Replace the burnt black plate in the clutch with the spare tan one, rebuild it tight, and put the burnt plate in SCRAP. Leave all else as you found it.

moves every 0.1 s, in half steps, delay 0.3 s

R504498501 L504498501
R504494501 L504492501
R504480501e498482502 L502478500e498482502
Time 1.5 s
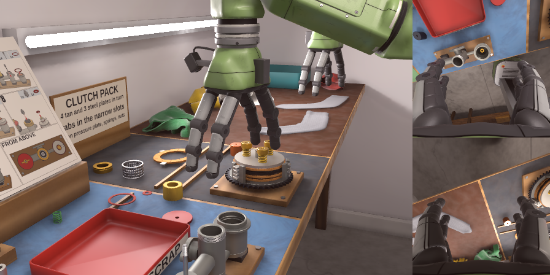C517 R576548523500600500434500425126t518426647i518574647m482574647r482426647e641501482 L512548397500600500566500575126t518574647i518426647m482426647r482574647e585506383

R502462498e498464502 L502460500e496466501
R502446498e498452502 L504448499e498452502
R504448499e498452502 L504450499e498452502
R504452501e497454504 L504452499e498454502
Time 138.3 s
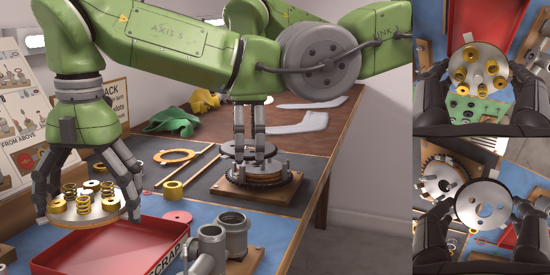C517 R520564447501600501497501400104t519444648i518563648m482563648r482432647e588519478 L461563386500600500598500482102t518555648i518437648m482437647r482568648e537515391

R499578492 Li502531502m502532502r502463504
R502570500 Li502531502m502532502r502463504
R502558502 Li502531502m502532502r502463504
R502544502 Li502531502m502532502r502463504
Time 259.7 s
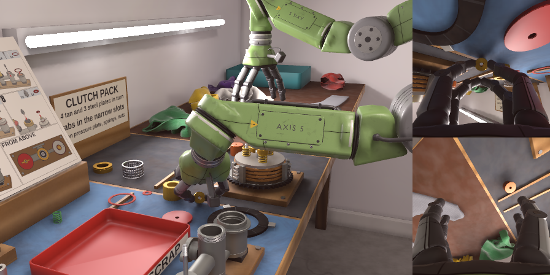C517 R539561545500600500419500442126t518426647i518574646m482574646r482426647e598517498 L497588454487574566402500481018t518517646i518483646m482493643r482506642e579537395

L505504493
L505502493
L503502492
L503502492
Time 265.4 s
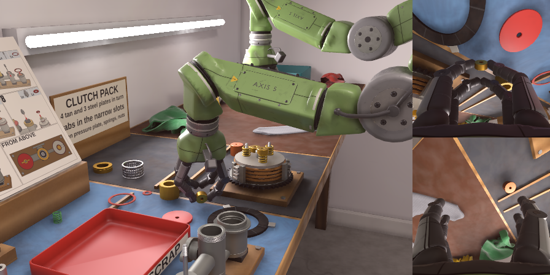C517 R539561544500600500419500442126t518426647i518574646m482574646r482426647e598517498 L497588453494593535402500482018t518516647i518482647m482492643r482506642e572533398

L503504492539500508500
L503504492535500507500
L503504494523500505500
Lt500493497i500511496r500499499
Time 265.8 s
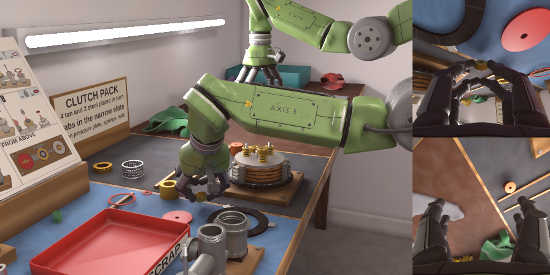C517 R538561545500600500419500442126t518426647i518574646m482574646r482426647e598517498 L497588452489582557402500482018t518516647i518482647m482492643r482506642e578535395

L500502498502500500500t500498499i500504499m500501500r500499500
Lt500501500i500499500m500499500r500501500
Lt500501500m500498500r500501500
Lt500501500i500498500m500498500r500502500
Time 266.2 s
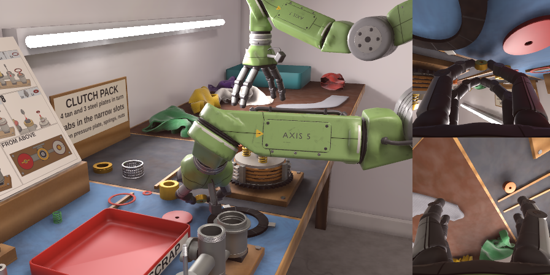C517 R538561544500600500419500442126t518426647i518574646m482574646r482426647e598517498 L497588452487570570402500482018t518516647i518482647m482492643r482506642e581537394

Lt500502500i500498500m500497500r500503500
Lt500505500i500495500m500493501r500509501
Lt500506500i500495500m500489503r500513503
Lm500489503r500513503
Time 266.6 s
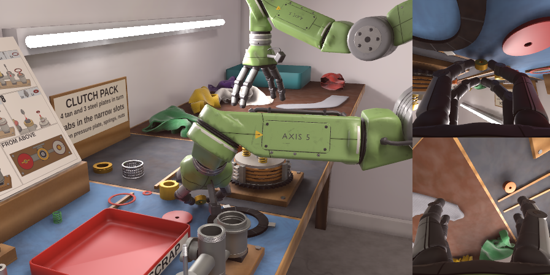C517 R538561545500600500419500442126t518426647i518574646m482574646r482426647e598517498 L497589452487570570402500482023t518519647i518480647m482490643r482507643e581537394

Lm500492502r500509503
Lm500495501r500506502
Lr500503501
L502498500
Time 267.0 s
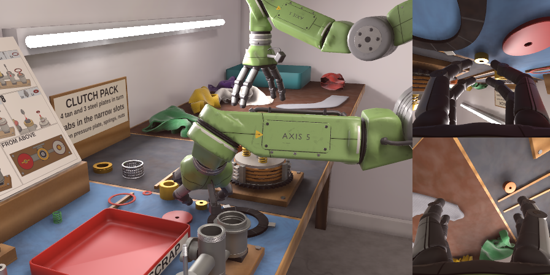C517 R538561544500600500419500442126t518426647i518574646m482574646r482426647e598517498 L497589452487570570402500482033t518524647i518476647m482481645r482519645e581537394

L502496500488500498500r500501500
L502494500475500494500
L502492502465500493500
L500492502463500493500
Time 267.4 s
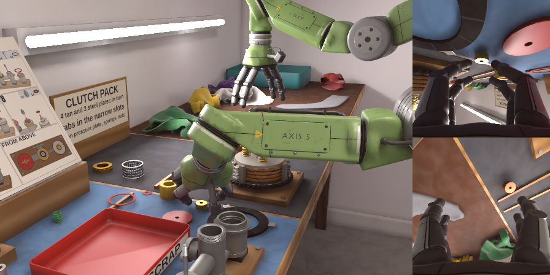C517 R538561544500600500419500442126t518426647i518574646m482574646r482426647e598517498 L497589452487570570402500482034t518525647i518475647m482476646r482524647e581537394

L500494502460500494500
L502496502460500494500
L502498502461500492500
L500498500461500492500
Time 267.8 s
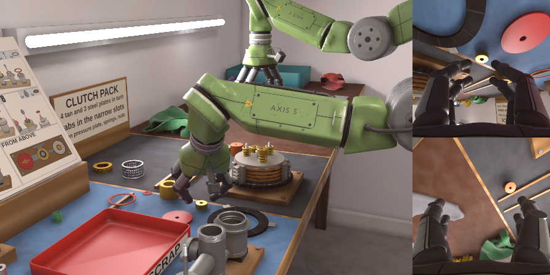C517 R538561545500600500419500442126t518426647i518574646m482574646r482426647e598517498 L497588452491586550402500482034t518525647i518475647m482476646r482525647e577535395

L500502500461500492500
L502504500461500492500
L502504502465500493500
L502502500471500494500
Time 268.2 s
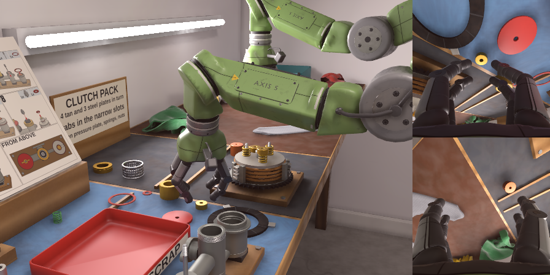C517 R538561545500600500419500442126t518426647i518574646m482574646r482426647e598517498 L497588451495597524402500481034t518525647i518475647m482476646r482525647e570532400

hold
L502498498494500499500
hold
hold
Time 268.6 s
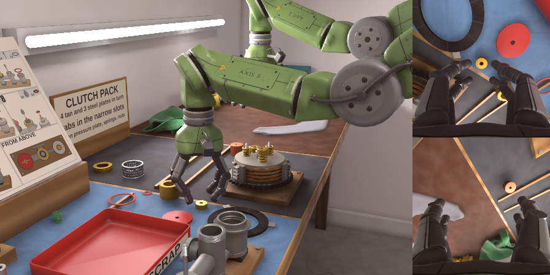C517 R538561545500600500419500442126t518426647i518574646m482574646r482426647e598517498 L497589451500600501402500481034t518525647i518475647m482476646r482525647e562529407

L500506502
L499512506
L501514506
L502512502t500497500i500504500m500502501r500497500
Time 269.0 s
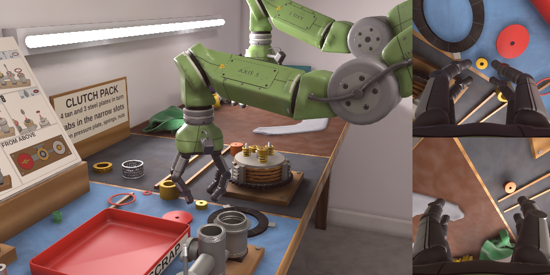C517 R539561544500600500419500442126t518426647i518574646m482574646r482426647e598517498 L498589451500600500402500481034t518525647i518475647m482476646r482525647e562528408

L502510498t500494500i500506500m500508501r500491500
L503506496i500506500m500505500r500495500
Lt500494500i500506500m500506500r500495500
Lt500497500i500503500m500503500
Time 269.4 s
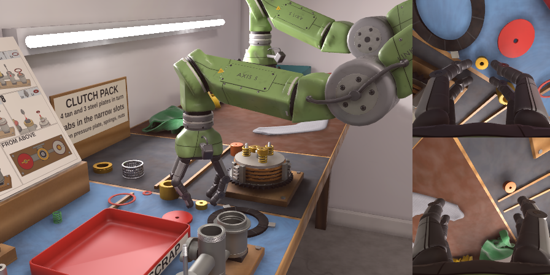C517 R538561545500600500419500442126t518426647i518574646m482574646r482426647e598517498 L497592452500600500402500481031t518523647i518477647m482477647r482523647e561529409

L500502498t500496498i500507498m500507498r500493498
Lt500493497i500513496m500511496r500488496
Lt500490496i500517493m500514494r500486494
L500502498i500515494
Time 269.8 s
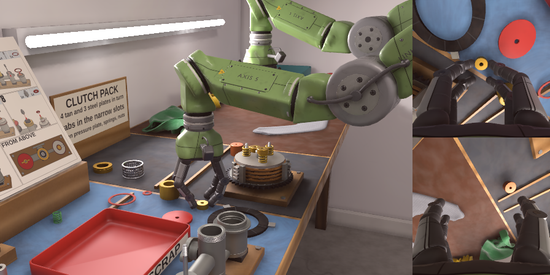C517 R539561545500600500419500442126t518426647i518574646m482574646r482426647e598517498 L497592452500600500402500481021t518518647i518481647m482483647r482517647e561529409

Lt500489496i500516494m500507497
Lr500495499
hold
hold
L502494498500496500500
